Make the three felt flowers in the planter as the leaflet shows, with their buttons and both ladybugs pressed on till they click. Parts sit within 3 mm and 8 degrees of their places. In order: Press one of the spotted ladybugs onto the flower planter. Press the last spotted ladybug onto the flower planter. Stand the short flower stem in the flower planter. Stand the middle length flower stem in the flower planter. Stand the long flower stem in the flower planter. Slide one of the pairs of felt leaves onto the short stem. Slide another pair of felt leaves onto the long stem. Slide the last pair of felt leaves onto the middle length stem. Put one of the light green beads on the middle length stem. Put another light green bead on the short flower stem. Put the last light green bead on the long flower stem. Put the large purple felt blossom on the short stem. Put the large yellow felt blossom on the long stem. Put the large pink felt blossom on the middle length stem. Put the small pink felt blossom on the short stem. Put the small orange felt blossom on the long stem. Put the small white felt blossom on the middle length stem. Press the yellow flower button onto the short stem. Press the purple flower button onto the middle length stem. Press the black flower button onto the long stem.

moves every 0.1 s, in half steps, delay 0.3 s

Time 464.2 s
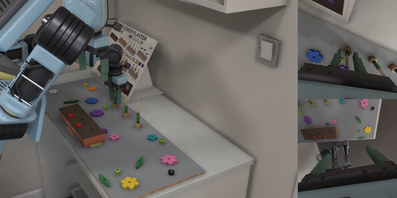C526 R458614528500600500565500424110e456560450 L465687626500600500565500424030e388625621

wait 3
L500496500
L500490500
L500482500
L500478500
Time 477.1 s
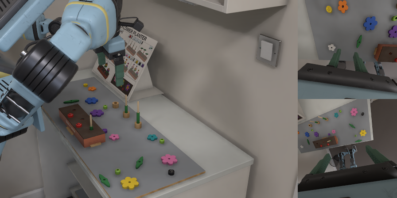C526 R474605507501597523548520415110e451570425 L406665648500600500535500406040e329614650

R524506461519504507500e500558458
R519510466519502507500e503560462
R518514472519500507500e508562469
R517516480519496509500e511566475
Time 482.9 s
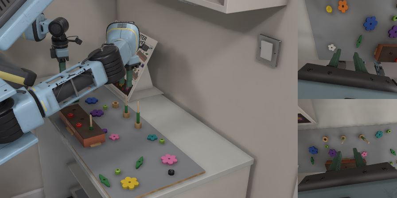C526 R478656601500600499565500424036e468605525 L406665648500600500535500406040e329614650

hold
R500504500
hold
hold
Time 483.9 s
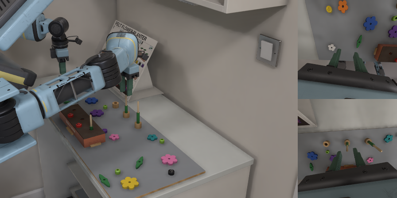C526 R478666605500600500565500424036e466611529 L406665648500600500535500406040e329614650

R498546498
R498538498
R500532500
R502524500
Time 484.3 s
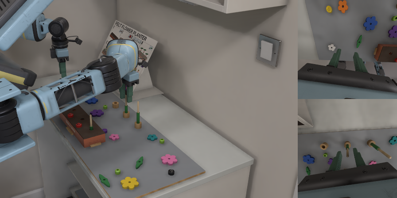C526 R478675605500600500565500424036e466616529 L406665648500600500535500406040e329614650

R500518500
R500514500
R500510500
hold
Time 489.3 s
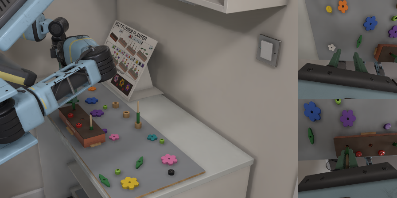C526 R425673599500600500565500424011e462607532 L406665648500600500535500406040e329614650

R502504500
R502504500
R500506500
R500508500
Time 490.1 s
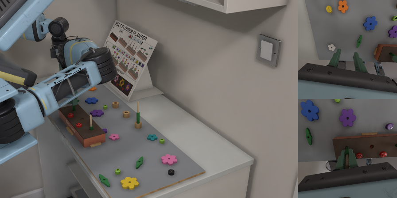C526 R425676599500600500565500424011e462608532 L406665648500600500535500406040e329614650

R500506500
R500512500
R500514500
R500512500
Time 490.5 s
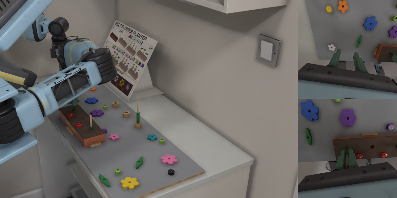C526 R425676599500600500565500424011e462608532 L406665648500600500535500406040e329614650

R500512500
R500512500
R500510500
R500510500
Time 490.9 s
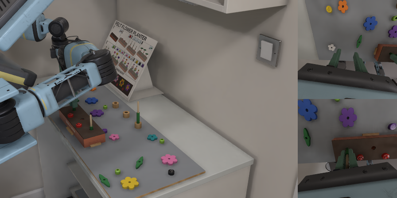C526 R425679599500600500565500424011e462610533 L406665648500600500535500406040e329614650

R500508500
R500510500
hold
hold
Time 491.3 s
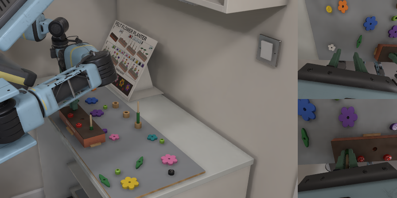C526 R425681599500600500565500424011e462611533 L406665648500600500535500406040e329614650

hold
R500506500500500500525
R500502500
hold
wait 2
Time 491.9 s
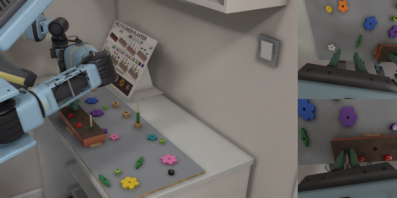C526 R425681599500600500565500424025e462611533 L406665648500600500535500406040e329614650

hold
R502484500e498486498 Le502500500
R502468500
R500446500
R498430500
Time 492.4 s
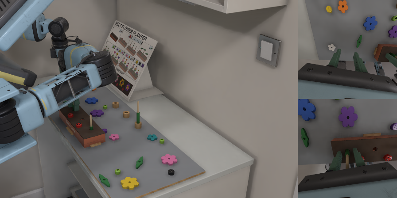C526 R425681599500600500565500424036e462611533 L406665648500600500535500406040e329614650

R500414502
R508412499
R536432491
R567460483e527480465
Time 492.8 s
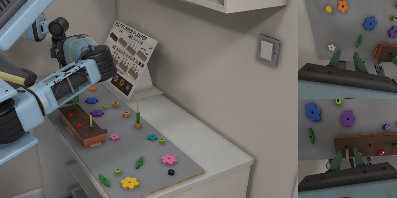C526 R425670599500600500565500424036e462605532 L406665648500600500535500406040e329614650

R586484480
R592498478
R592504478
R592504478
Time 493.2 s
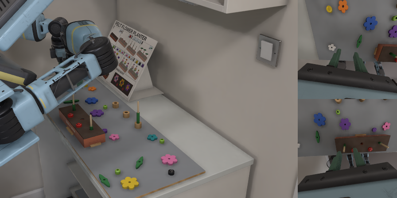C526 R433655597500600500565500424036e464598527 L405665648500600500535500406040e329614650

R592504476
R594504475
R592506476e523504465
R590506478
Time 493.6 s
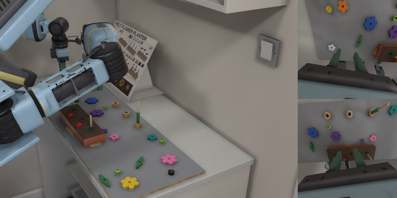C526 R452655593500600500565500424036e472600518 L406665648500600500535500406040e329614650

R588502480
R584504479
R569504483
R550508489
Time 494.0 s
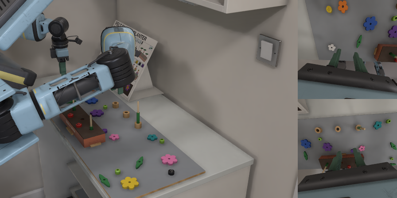C526 R473656587500600500565500424036e477602510 L406665648500600500535500406040e329614650

R533512492
R519518497
R510518499
R504516501
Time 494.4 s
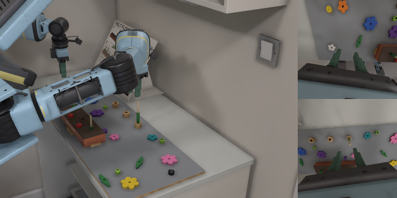C526 R488657584500600500565500424036e480604507 L406665648500600500535500406040e329614650

R500514500
R500512500
hold
hold
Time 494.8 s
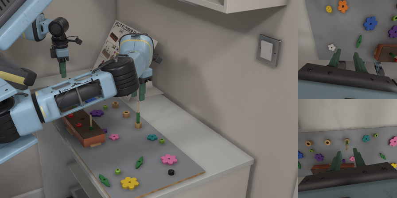C526 R491661583500600500565500424036e480606507 L406665648500600500535500406040e329614650

hold
R500508502
R500518502
R502532500
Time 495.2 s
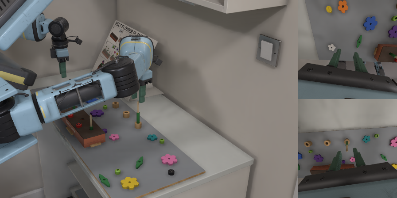C526 R491663583500600500565500424036e481607507 L406665648500600500535500406040e329614650

R502540500
R502544500
R502544500
R500540500
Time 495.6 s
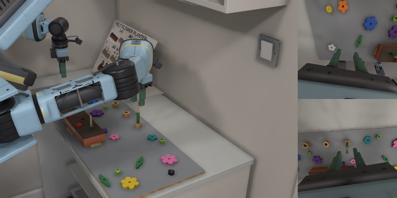C526 R491667583500600500565500424036e481609507 L406665648500600500535500406040e329614650

R500532502
R500522502
R498518500
R498512500
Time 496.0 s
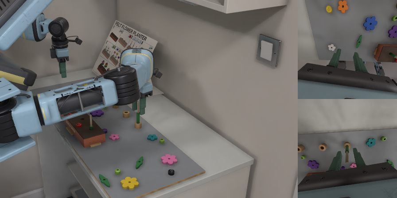C526 R491676584500600500565500424036e481614508 L406665648500600500535500406040e329614650

R500510500
R500506500
hold
hold
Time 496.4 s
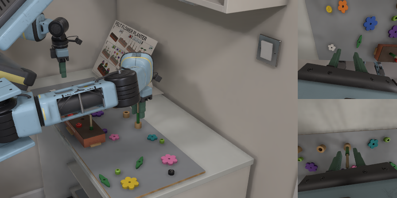C526 R491680584500600500565500424036e482616508 L406665648500600500535500406040e329614650

R500500500500500500464
hold
hold
hold
hold
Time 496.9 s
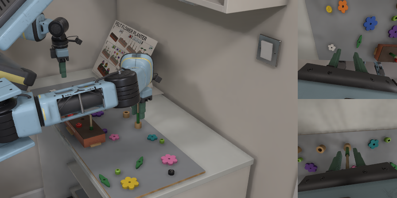C526 R491680584500600500565500424033e482616508 L406665648500600500535500406040e329614650

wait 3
R500494500
R500488500
R500480498
R500472498e498478498
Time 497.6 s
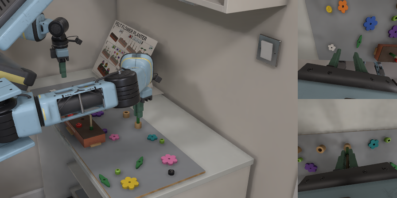C526 R491680584500600500565500424011e482616508 L406665648500600500535500406040e329614650

R500462502
R495450503
R482438500
R466428497
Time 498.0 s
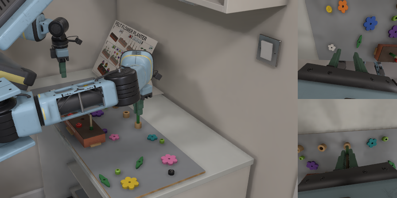C526 R491676583500600500565500424011e482614507 L406665648500600500535500406040e329614650

R440448494
R414474494
R402492493
R400498492e494484503
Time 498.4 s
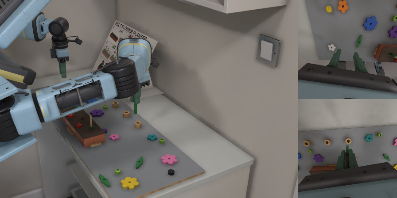C526 R487663584501600500565500424011e481607507 L406665648500600500535500406040e329613650

R400498492
R398498492
R398498492e483480518
R402504493
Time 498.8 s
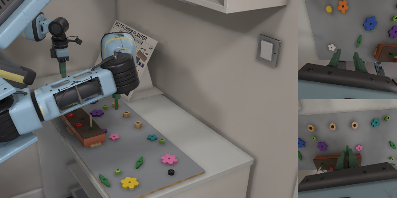C526 R467660582501600500565500424011e480603506 L406665648500600500535500406040e329614650

R420510495
R440514496
R466524497
R484528500
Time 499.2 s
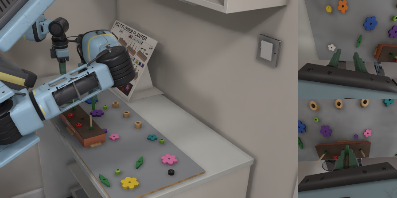C526 R445660580501600500565499424011e477599510 L406665648500600500535500406040e329615650

R494526499
R498520500
R500514502
R502510500
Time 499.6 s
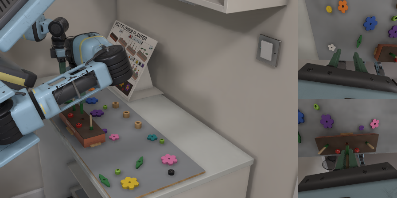C526 R437665580500600500565500424011e475601514 L406665648500600500535500406040e329615650

R502506500
hold
hold
hold
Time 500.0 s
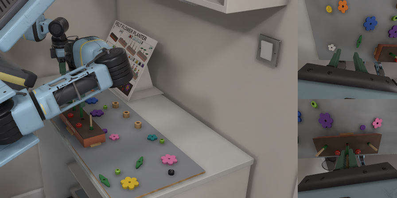C526 R436668580500600500565500424011e475602514 L406665648500600500535500406040e329615650

R500502502
R502504502
R502506502
R502506500
R500506500
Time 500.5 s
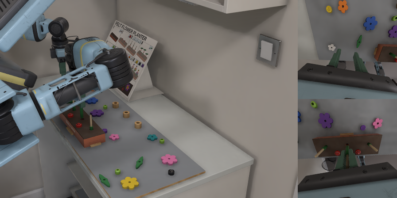C526 R437669580500600500565500424011e475603514 L406665648500600500535500406040e329615650

R500506500
R500506500
R500506500
R500506500
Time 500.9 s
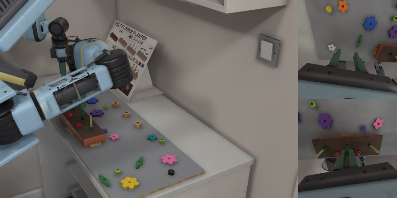C526 R437670580500600500565500424011e475603515 L406665648500600500535500406040e329615650

R500506500
R500506500
R500506500
hold
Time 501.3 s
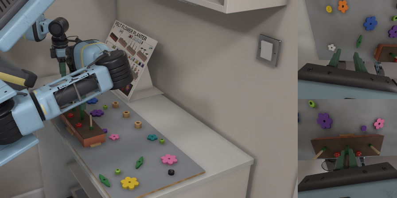C526 R437671580500600500565500424011e476604515 L406665648500600500535500406040e329615650

hold
hold
R500504500
R500510500
R500514500
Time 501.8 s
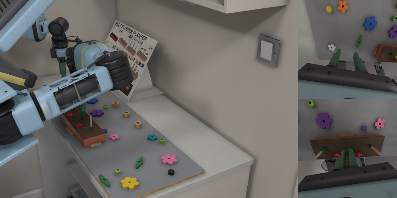C526 R437672580500600500565500424011e476605515 L406665648500600500535500406040e329615650

R500512500
R500512500
R500512500
R500510500
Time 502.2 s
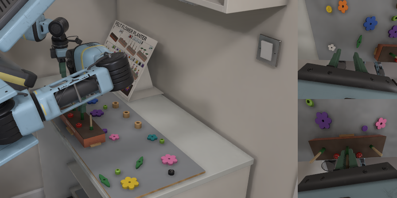C526 R437674580500600500565500424011e476606515 L406665648500600500535500406040e329615650

R500506500
R500504500
R500504500
hold
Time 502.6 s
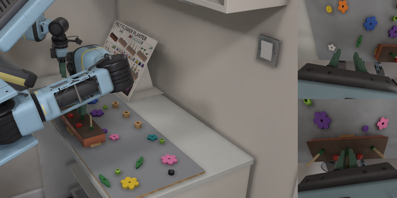C526 R437677580500600500565500424011e476607515 L406665648500600500535500406040e329615650

hold
hold
R500502500500500500525
R502500500
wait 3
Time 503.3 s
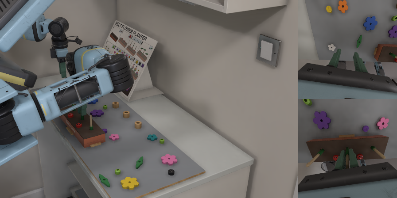C526 R437677580500600500565500424021e476607516 L406665648500600500535500406040e329615650

hold
R500486500
R500468500e497476495
R498442500500500500505
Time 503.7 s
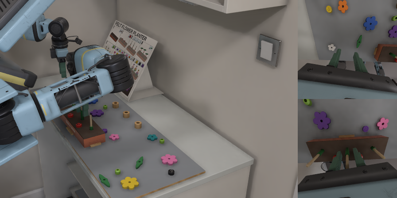C526 R437677580500600500565500424036e476607515 L406665648500600500535500406040e329615650

R496424499
R499414494500504500500
R504418482500510500497
R513452463500520500500
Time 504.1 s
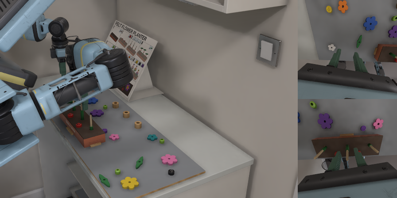C526 R437668580500600500565500424041e475603515 L406665648500600500535500406040e329615650

R520490446500530502500e521482448
R524508441500536502500
R523512439500536500500
R521514438498536500500
